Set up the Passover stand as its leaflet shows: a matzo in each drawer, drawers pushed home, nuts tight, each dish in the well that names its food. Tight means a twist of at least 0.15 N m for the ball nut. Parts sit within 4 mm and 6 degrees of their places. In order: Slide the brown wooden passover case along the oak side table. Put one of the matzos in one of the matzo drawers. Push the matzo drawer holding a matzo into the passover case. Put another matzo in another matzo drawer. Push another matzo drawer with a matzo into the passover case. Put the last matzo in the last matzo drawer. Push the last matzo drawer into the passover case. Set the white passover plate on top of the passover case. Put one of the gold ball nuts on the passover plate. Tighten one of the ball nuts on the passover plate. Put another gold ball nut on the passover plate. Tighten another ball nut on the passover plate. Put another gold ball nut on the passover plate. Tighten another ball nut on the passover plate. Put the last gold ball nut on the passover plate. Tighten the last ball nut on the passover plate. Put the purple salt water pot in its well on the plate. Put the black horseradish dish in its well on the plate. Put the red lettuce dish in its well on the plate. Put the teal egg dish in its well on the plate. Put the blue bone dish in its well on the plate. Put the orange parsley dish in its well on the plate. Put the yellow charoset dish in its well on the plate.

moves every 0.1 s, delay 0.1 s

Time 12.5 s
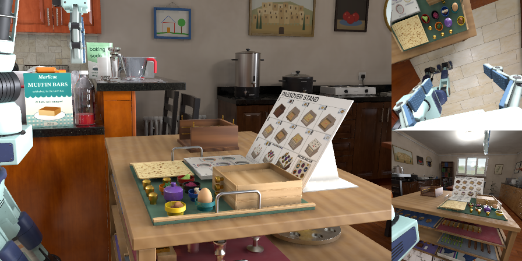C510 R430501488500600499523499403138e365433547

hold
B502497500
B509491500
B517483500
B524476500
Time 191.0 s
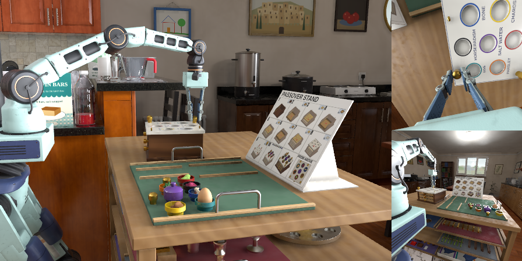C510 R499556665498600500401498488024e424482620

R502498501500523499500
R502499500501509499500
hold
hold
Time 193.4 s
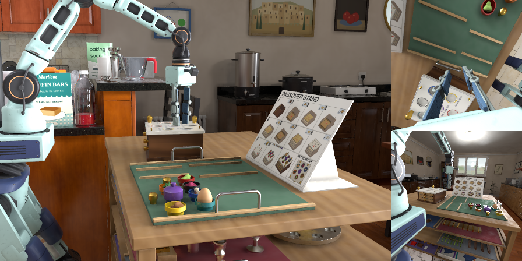C510 R486550590499600500443500418039e406444583

R490499439499476500496
R488500441500477501500
R488502441500477501500
R489503442499476500500
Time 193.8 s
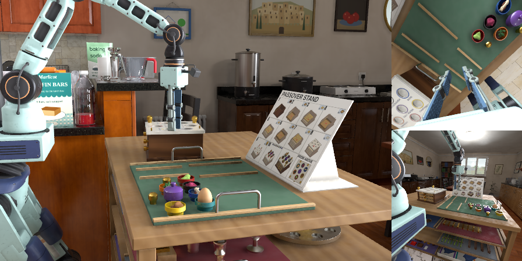C510 R481550564499600500475500403035e403441572

R490506442499476500500
R490511442499476500500
R489516444500476500500
R489519445500475500500
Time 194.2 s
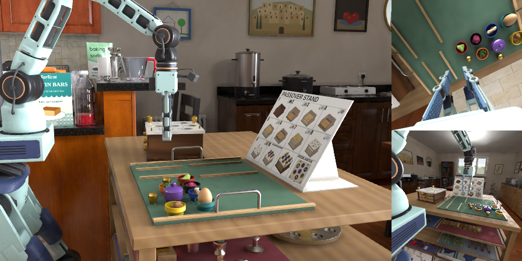C510 R477554539500600500511500401035e404442562

R490520447499476500500
R491522447499476500500
R492524447499476500500
R493524448499477499500
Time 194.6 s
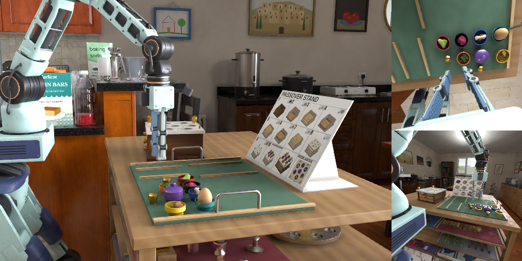C510 R473564515500600500546500411035e408447550

R492523452500479499500
R493517461499483500500
R495511474499488500500
R497505487499494499500
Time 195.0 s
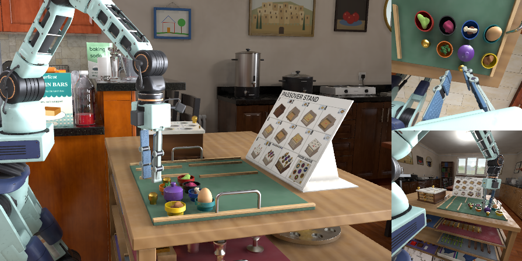C510 R470571499500600500566500425035e411451541

R499502495
hold
hold
R501502500500505500500
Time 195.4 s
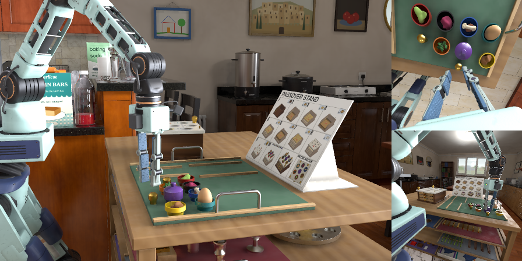C510 R470572497501600499568499427035e411452538

R503505499500511500500
R504507499500514500500
R505508499500514500500
R503513500500511500500
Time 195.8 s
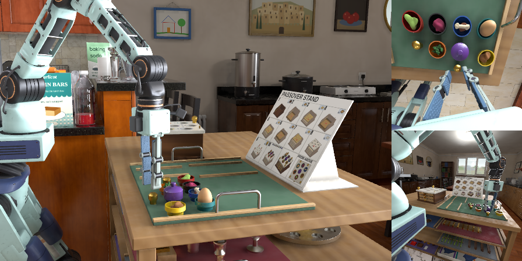C510 R472575497501600499553499415035e414454539

R502519500500508500500
R501519500
R501516499
R500509500
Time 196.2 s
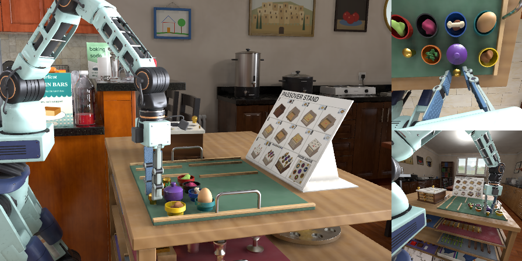C510 R472582497500600499547499412035e416457538

hold
R500500500
R500500500500500500465
hold
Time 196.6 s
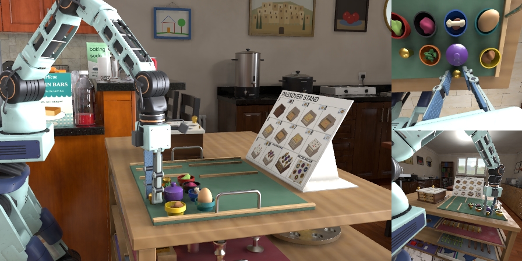C510 R472584497501600499547499412035e417458537

hold
hold
hold
hold
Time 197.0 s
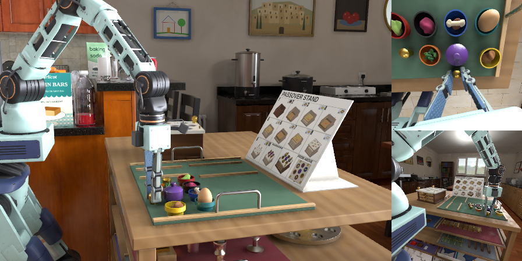C510 R472584497500600500547499412023e417458537

R500488500500499500500
R500473500500496500500
R500457500500488500500
R501447500500479500500
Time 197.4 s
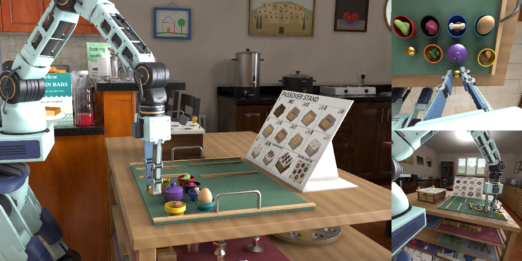C510 R472576497501600499552499414023e415456538

R502444505500472501500
R504447514500468501500
R509458531500464500500
R512472546500462500500
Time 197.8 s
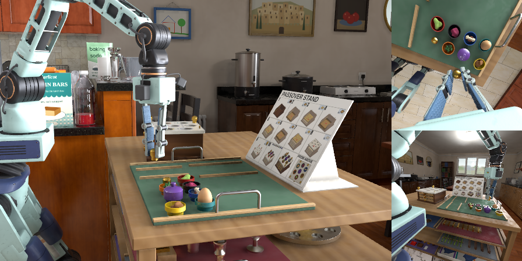C510 R474553501501600499583499444023e406448542

R513486554500464501500
R513496557501466501500
R512501558501467500500
R513501560501467500500
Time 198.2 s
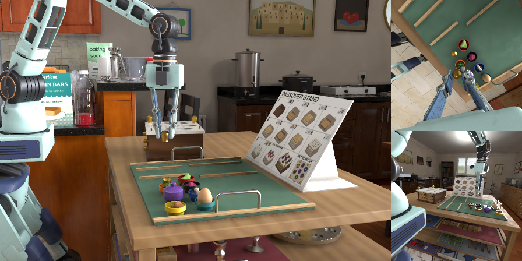C510 R479547525500600500600500495023e402443549

R514501560501467500500
R514502559501467500500
R513501558500468500500
R514498559500468499500
